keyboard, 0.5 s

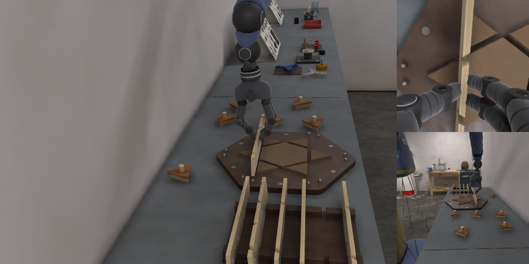R 145 580 1282, 9 100 -2, 97 -10 -22, 3, tips 0 -12 176, 15 13 177, -15 13 178. Camera 669, -3 40 92, 100 7 0

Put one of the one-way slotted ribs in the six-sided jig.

> a1 f16 s1 x3
